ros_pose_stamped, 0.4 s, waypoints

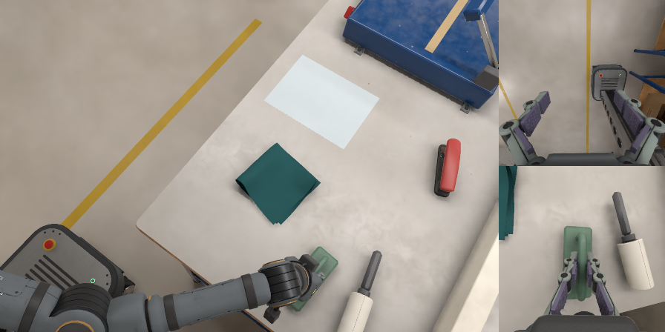R 496 -745 52, 42 -20 -89, -12 -98 17, 12. L 402 336 219, 0 0 -100, 0 -100 0, 106. Camera 279 -712 975, 34 23 -91, 59 -81 1
right_pose: {position: {x: 0.4960, y: -0.7454, z: 0.0523}, orientation: {x: 0.970, y: -0.040, z: 0.219, w: 0.096}}
right_gripper: {position: 0.0124}
left_pose: {position: {x: 0.4023, y: 0.3360, z: 0.2193}, orientation: {x: -1.000, y: 0.000, z: 0.001, w: 0.001}}
left_gripper: {position: 0.1060}

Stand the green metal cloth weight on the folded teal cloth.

right_pose: {position: {x: 0.4952, y: -0.7457, z: 0.0592}, orientation: {x: 0.970, y: -0.040, z: 0.220, w: 0.097}}
right_gripper: {position: 0.0000}
left_pose: {position: {x: 0.4025, y: 0.3357, z: 0.2194}, orientation: {x: -1.000, y: 0.000, z: 0.000, w: 0.000}}
